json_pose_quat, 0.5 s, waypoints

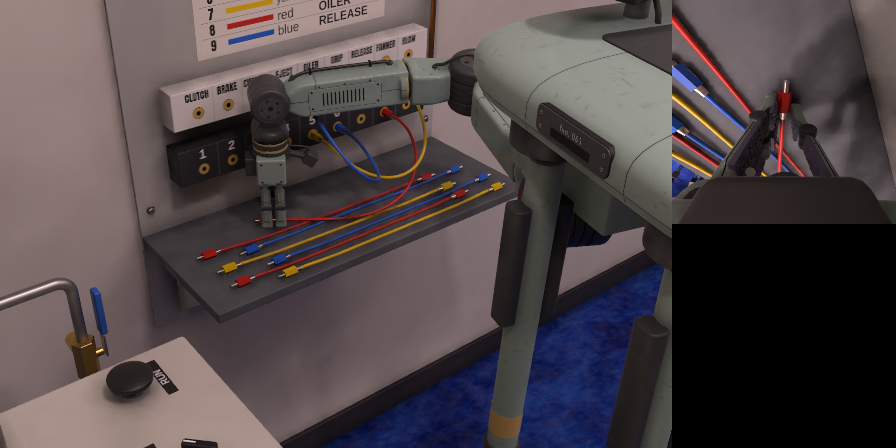R 698 296 819, 7 -2 -100, 95 -29 8, 14. Base. Camera -605 657 1637, 80 -30 -53, -35 -94 -1
{"arm": {"position": [0.698, 0.296, 0.819], "rotation": [0.029, 0.802, 0.596, 0.025], "gripper": 0.014}, "base": [0.000, 0.000, 0.000]}

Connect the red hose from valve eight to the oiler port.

{"arm": {"position": [0.679, 0.301, 0.868], "gripper": 0.000}}
